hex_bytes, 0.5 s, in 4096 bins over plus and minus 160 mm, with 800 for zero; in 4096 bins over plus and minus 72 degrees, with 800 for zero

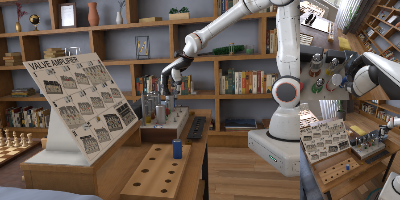R 90 274 1441, -5 100 -4, -67 0 74, 19, tips 20 43 176, 34 84 178, 9 85 177, -14 61 79, -31 59 72. Base. Camera 1178, -1 20 98, 100 6 0

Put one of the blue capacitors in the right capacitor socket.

8037FA84D800800800F837FD8267F38007F17EF8017F27F2800800800800800800800800800
